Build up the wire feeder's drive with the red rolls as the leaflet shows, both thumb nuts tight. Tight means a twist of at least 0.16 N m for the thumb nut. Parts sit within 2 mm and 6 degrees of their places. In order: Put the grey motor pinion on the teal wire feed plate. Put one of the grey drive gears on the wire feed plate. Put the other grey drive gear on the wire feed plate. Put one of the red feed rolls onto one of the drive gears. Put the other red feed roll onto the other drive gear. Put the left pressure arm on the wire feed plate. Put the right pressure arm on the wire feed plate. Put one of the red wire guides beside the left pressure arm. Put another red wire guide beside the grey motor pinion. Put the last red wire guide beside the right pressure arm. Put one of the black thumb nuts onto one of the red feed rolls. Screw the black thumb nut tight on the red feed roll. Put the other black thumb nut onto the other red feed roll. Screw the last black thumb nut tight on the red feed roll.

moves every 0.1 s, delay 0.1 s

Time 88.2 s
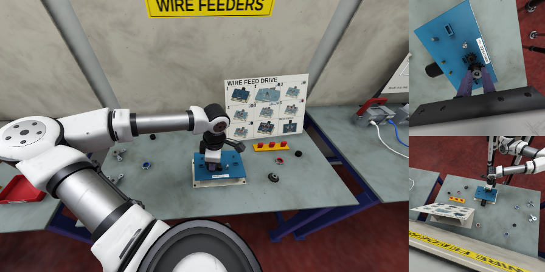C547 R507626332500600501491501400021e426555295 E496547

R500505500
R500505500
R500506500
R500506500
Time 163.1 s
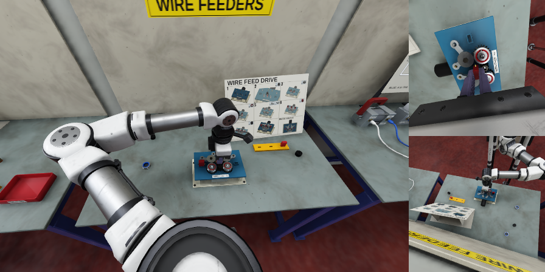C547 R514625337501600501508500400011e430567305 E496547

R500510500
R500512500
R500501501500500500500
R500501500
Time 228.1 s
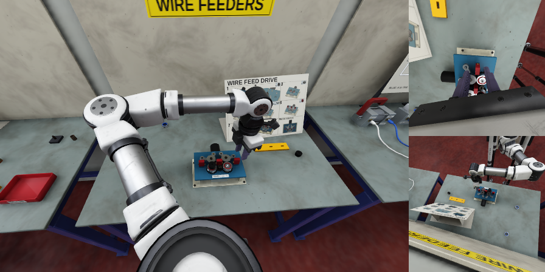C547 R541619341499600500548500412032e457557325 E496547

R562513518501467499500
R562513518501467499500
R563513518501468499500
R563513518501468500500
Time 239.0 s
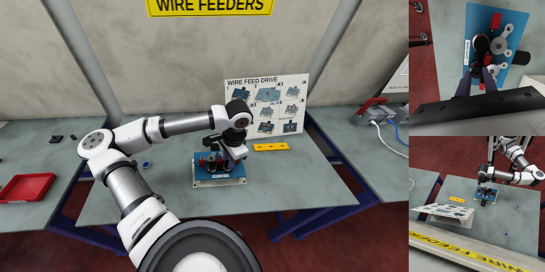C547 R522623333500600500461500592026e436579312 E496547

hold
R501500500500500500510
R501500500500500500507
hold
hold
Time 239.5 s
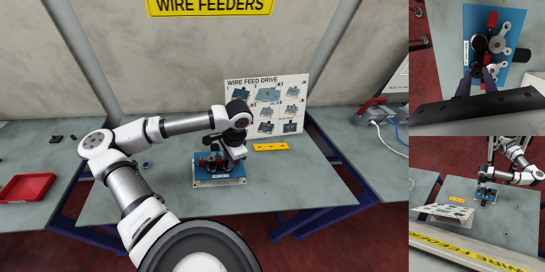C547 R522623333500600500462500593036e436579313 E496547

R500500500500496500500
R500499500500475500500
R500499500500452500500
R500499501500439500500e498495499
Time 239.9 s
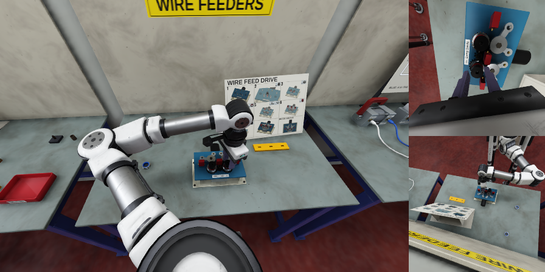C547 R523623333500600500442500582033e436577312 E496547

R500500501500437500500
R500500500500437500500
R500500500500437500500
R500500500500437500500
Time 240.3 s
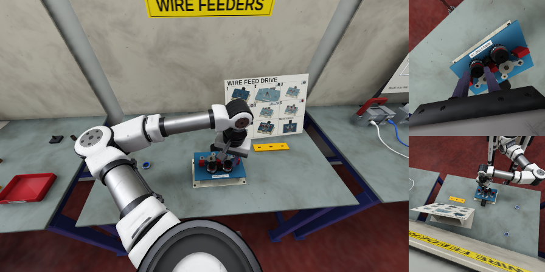C547 R523623333500600500400500507033e436574312 E496547

R500500500500436500500
R500500500500436500500e499495499
R500500500500437500500
R500500500500437500500
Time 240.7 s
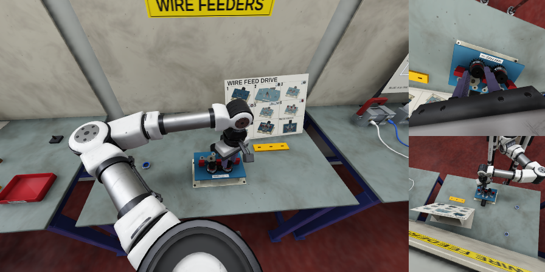C547 R523623333500600500433500426033e436571312 E496547

R500500500500437500500
R500500500500437500500
R500500500500437500500
R500500500500437500500
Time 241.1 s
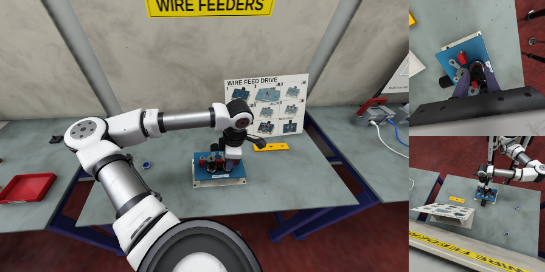C547 R523623333500600500516500401033e436566311 E496547

R500500500500437500500
R500500500500437500500e500490498
R500500500500437500500
R500500499500437500500
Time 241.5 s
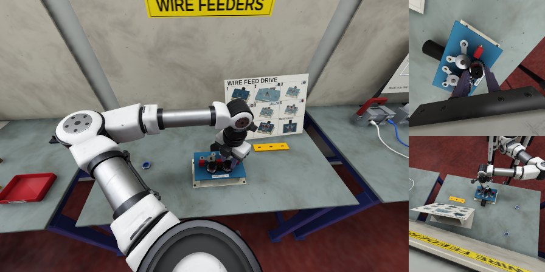C547 R523623333500600500587500451033e436561310 E496547

R500500500500436500500
R500499500500436500500
R499500500500437500500e501486496
R499500500500437500500
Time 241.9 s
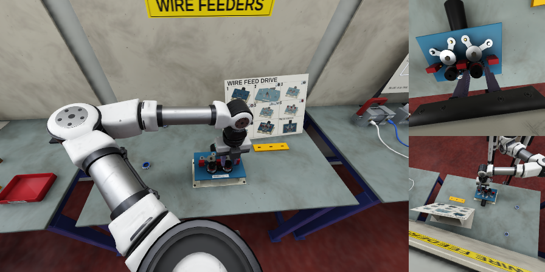C547 R523623333501600500593499538033e436555309 E496547

R500500500500437500500
R500500500500437500500
R500501500499441500500e504485497
R500501500499461500500
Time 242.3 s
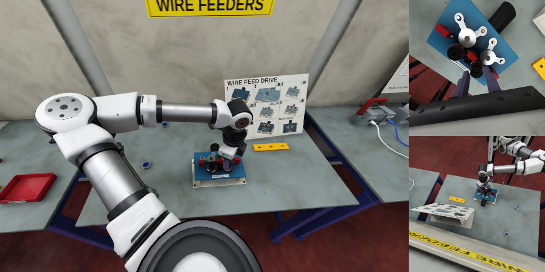C547 R523623333501600500529499596033e438548307 E496547

hold
hold
hold
R500500500500500500484
hold
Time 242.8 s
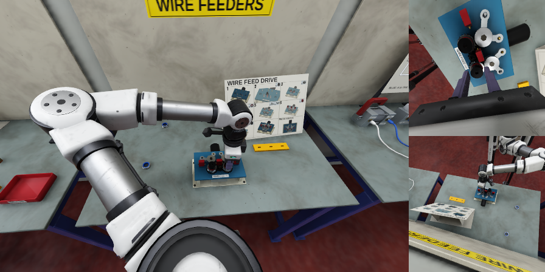C547 R523623333501600500506500600033e438547307 E496547

hold
hold
hold
hold
R500500500500513500500
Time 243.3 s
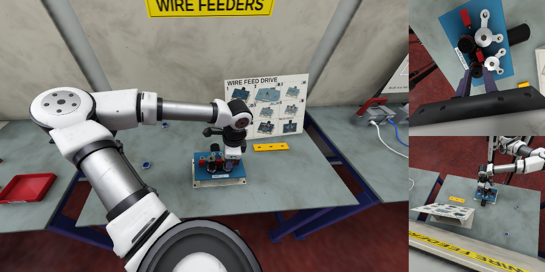C547 R523623333501600500506500600026e438547307 E496547

R500500500500537500500
R500500500500556500500
R500500500501563500500e496520504
R500500500501563499500
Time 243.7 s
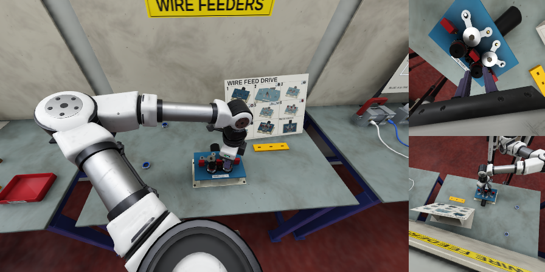C547 R523623333500600500558500582026e437552308 E496547

R500500500500563499500
R500500500500563499500
R501500501500563500500
R501500501500563500500
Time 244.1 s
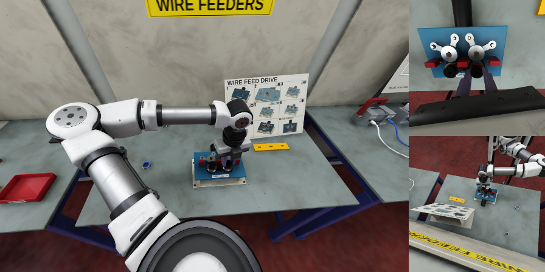C547 R522623333500600500600500506026e436558310 E496547

R501500501500563499500
R501500500501564499500
R501500500500564499500e497517502
R501499500500563499500
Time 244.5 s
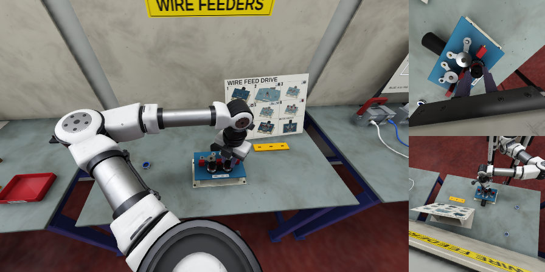C547 R522623333500600501567501426026e436564311 E496547

R501499500500563499500
R501499500500563499500
R501499500500563499500
R501499500500563500500
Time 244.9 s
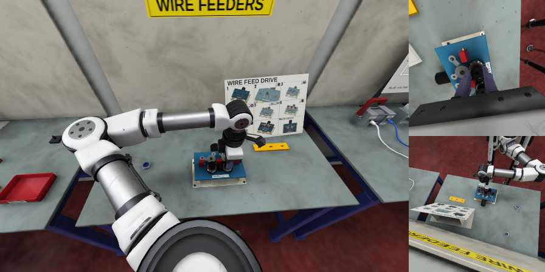C547 R522624333500600501484501401026e435569311 E496547

R501499500500564500500
R501499500500564500500e501511502
R501499500499563499500
R501499500499563500500
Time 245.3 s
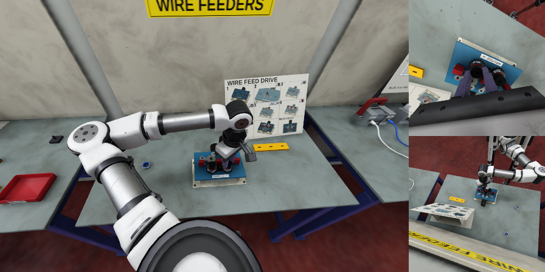C547 R522624333500600501413500451026e435573312 E496547

R501499500500563500500
R501499500500563500500
R501499500500563500500
R501499500500563499500
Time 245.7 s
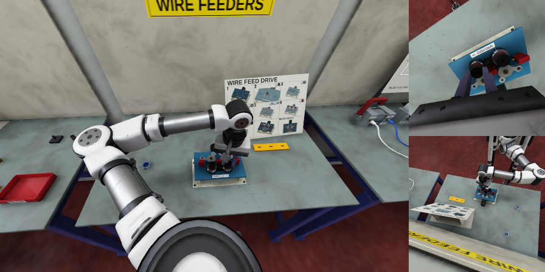C547 R522624333500600500407500537026e436576312 E496547

R501499500500564499500e501511501
R501499500500550499500
R501499500500526499500
hold
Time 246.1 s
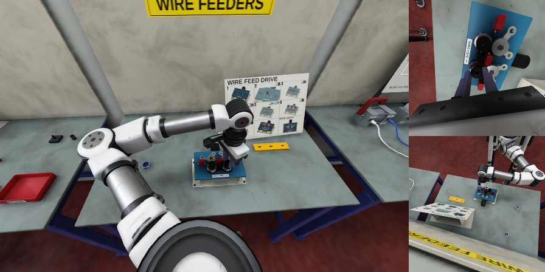C547 R522623333500600500459500591026e436578313 E496547

hold
hold
R501499500500500500510
R501499500500500500507
hold
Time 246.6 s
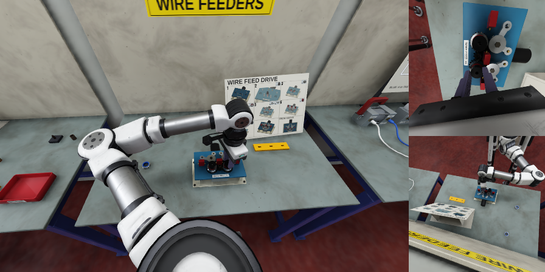C547 R522623333500600500462500592026e436578313 E496547

hold
hold
hold
R499500500500486500500
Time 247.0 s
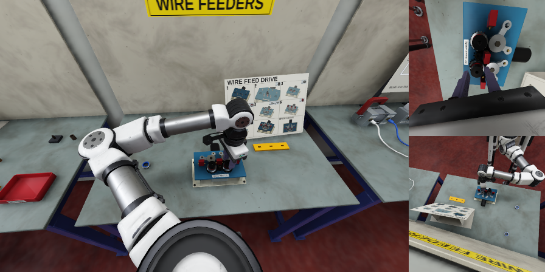C547 R523623333500600500462500592033e436578313 E496547

R499499500500462500500
R500498500500444500500
R500499500500438500500e499492499
R500500500500437500500
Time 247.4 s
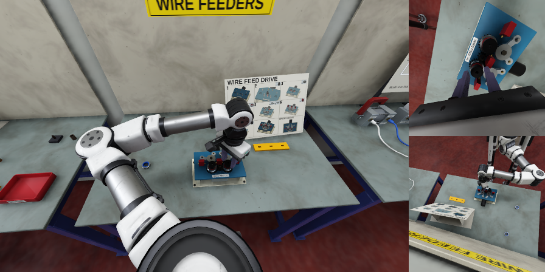C547 R523622333500600500418500558033e436575312 E496547

R500500500500437500500
R500500500500437500500
R500500500500437500500e499495499
R500500500500437500500
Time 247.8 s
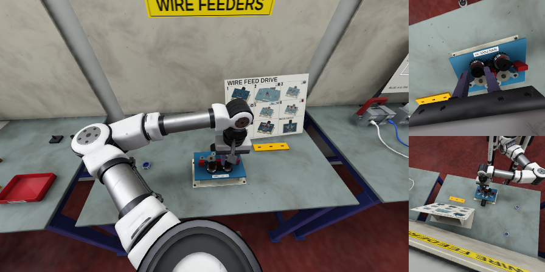C547 R523623333500600500404500473033e436573312 E496547

R500500500500437500500
R500500500500436500500
R500500500500436500500
R500500500500437500500
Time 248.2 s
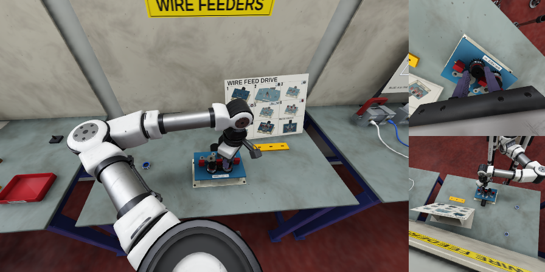C547 R523623333500600500462500408033e436569311 E496547

R499500500500437500500
R500500500500437500500e499491498
R500500500500437500500
R500500500500437500500
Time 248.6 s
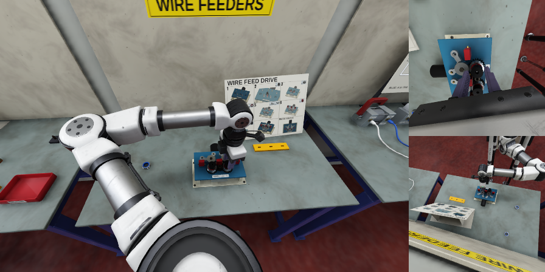C547 R523623333500600500548500412033e436564311 E496547

R500500500500437500500
R500500499500437500500
R500500500500437500500
R500499500500437500500e501487497
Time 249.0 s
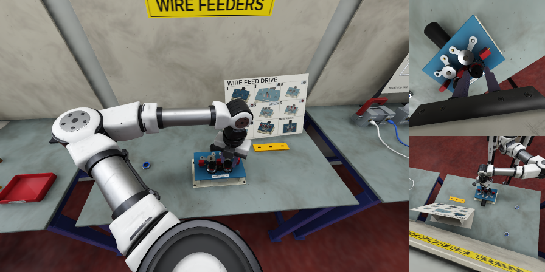C547 R523623333500600500598500483033e436558309 E496547

R500499500500437500500
R500500500500436500500
R499500500500436501500
R500500500500437500500e504484497
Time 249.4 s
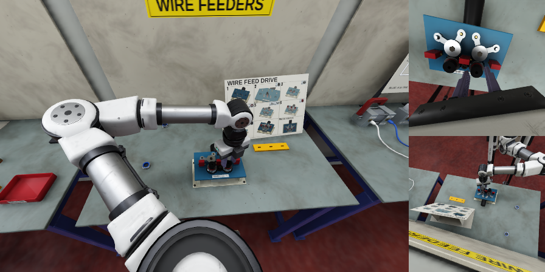C547 R523623333501600500575499566033e437551308 E496547

R500501500500437500500
R500502500500450500500
R500501500500474500500
hold
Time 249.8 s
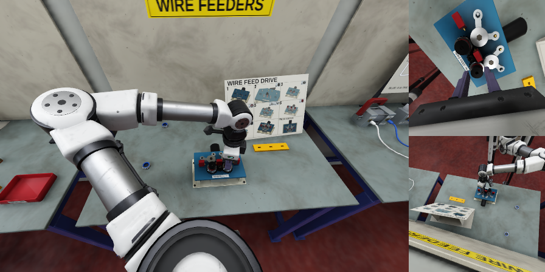C547 R523624333500600501508499600033e438546307 E496547

hold
R500500500500500500484
hold
hold
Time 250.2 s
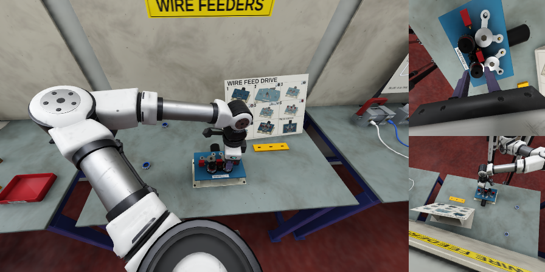C547 R523624333500600500505499600030e438546307 E496547

hold
R500500500500505500500
R500500500500525500500
R500500500500548500500
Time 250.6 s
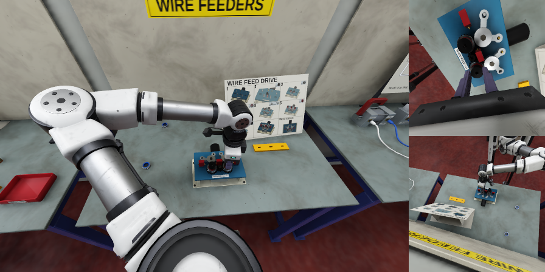C547 R523624333500600500519500598027e438547307 E496547

R500500500500560500500e495520504
R500500500500563500500
R500500500500563500500
R500500500500563499500
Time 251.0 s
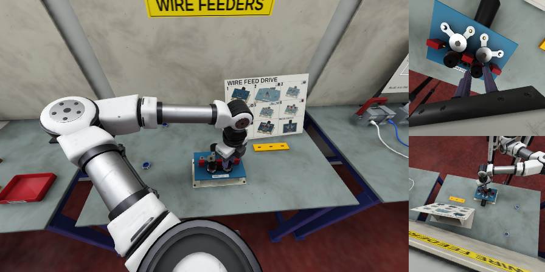C547 R523623333500600500587500549027e437554309 E496547

R500500500500563499500
R500499500500564500500
R501499500500564500500e497516503
R501499500500563499500
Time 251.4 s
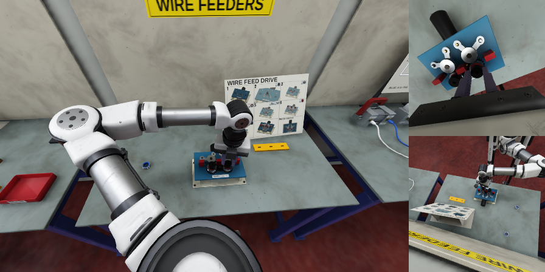C547 R522623333500600500593500462027e436560310 E496547

R501499500500563499500
R501499500500563499500
R501499500500564499500
R501499500500564500500
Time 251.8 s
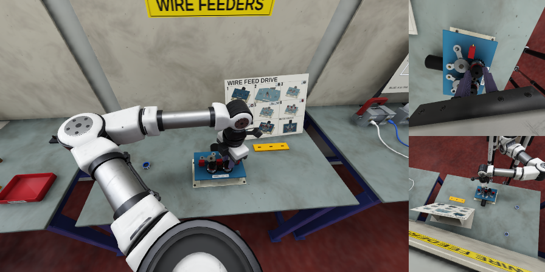C547 R522623333500600500528500404027e435565311 E496547

R501499500500563500500
R501499500500563499500e501514502
R501499500500563499500
R501499500500563499500
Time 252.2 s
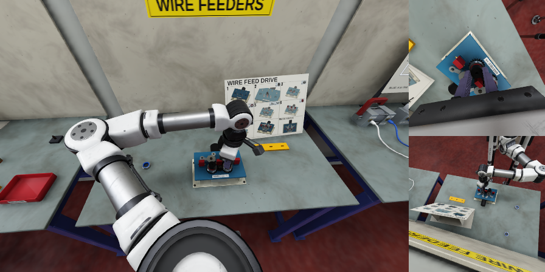C547 R522624333500600500443501418027e435571311 E496547

R501499500500563500500
R501499500500564500500
R501499500500564500500e501512502
R501499500500563500500
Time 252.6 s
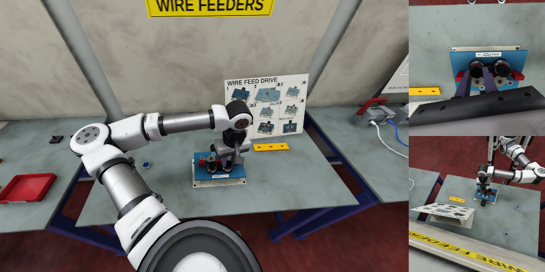C547 R522624333500600500400500494027e436574312 E496547

R501499500500563500500
R501499500500563500500
R501499500500563500500
R501499500500559500500
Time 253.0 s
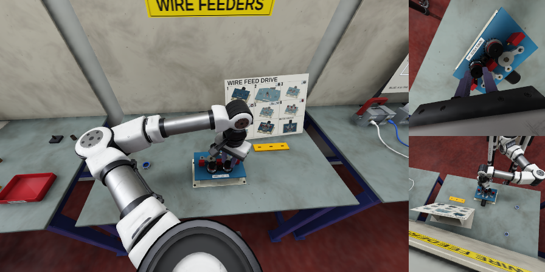C547 R522624333500600500432500574027e436577312 E496547

R501499500500539499500
R501498500500516499500
hold
hold
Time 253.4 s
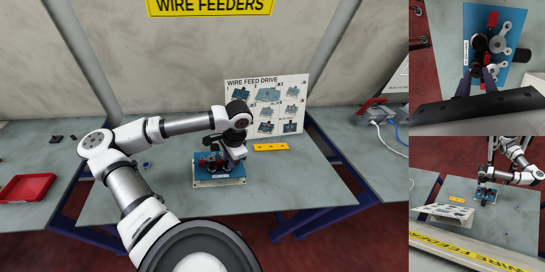C547 R522624333500600500462500592027e436578312 E496547

R501498500500500500510
R501498500500500500505
hold
hold
hold
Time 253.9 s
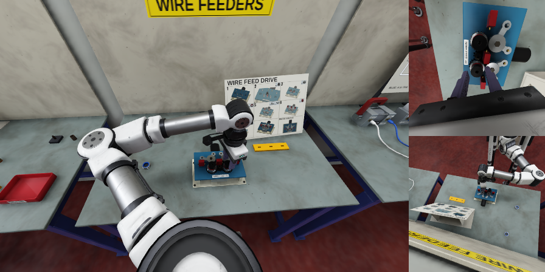C547 R523623333500600500462500592031e436578313 E496547

hold
R500500500500496500500
R499500500500478500500
R499499500500458500500e499498499
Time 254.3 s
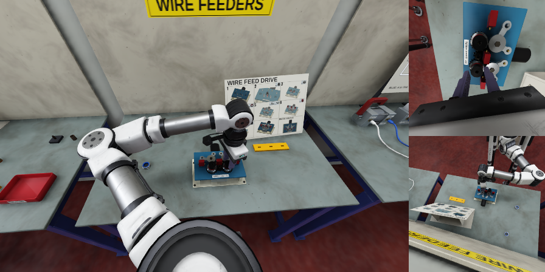C547 R523623333500600500457500590032e436578313 E496547

R500499500500447500500
R500499500500444500500
R500500500500444500500
R500500500500444500500
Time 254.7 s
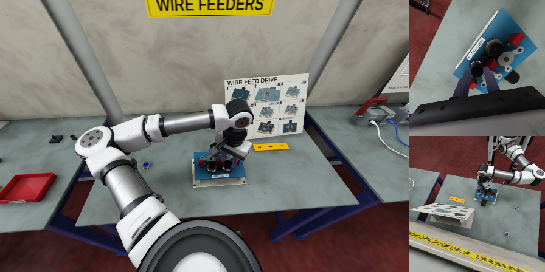C547 R522623333500600500407500538032e436575312 E496547

R500500500500444500500
R499500500500444500500
R499500500500445500500e499496499
R500500500500445499500
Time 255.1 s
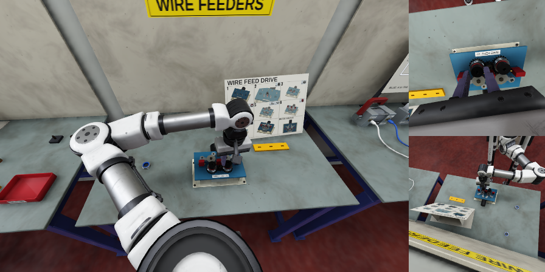C547 R522623333500600500408500461032e435572312 E496547

R501501500500445499500
R500503500500444500500
R500503500499444500500
R500503500499444500500
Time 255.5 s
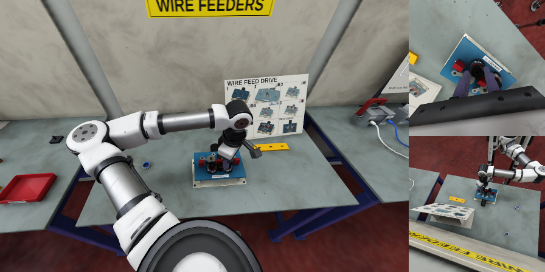C547 R522624333500600500463500407032e435569311 E496547

R500503500500445500500
R500502500500448500500
R500502500500466500500
R500501500
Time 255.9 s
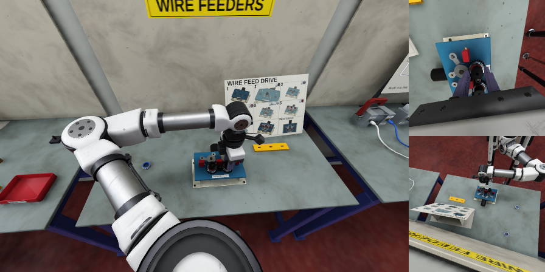C547 R522625333501600500536500407032e435566311 E496547

hold
hold
R500500500500500500485
hold
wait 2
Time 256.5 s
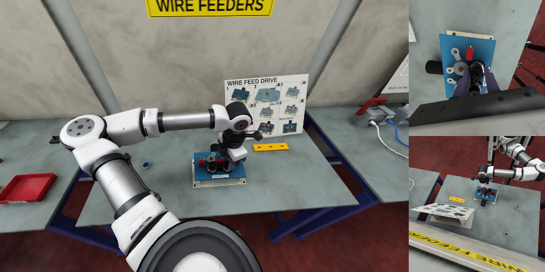C547 R523625333501600500540500409032e435566311 E496547

hold
hold
R500499500500512500500
R500499500500533500500
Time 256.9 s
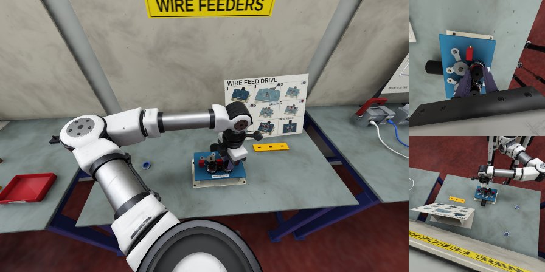C547 R523625333501600500539500408027e435566311 E496547

R500499500500549500500e500512502
R500499500500555500500
R500499500500555500500
R500499500500555500500
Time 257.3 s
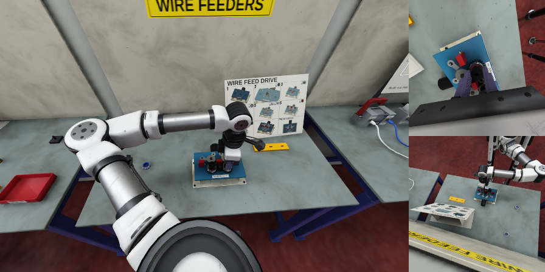C547 R523625333500600500473500404027e435570311 E496547

R500499500500556499500
R500499501500556499500
R500499501500556500500
R500499501501555500500
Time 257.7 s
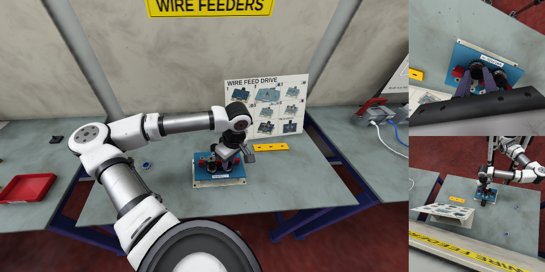C547 R522625333500600500413500451027e435573312 E496547

R500499501501543499500
R500499501500523500500
hold
hold
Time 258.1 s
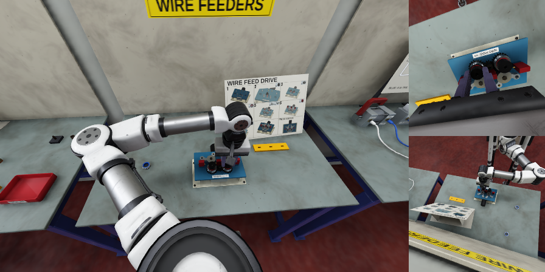C547 R522625333500600500400500499027e436574312 E496547

hold
R500499501501499499510
R500499501501499499505
hold
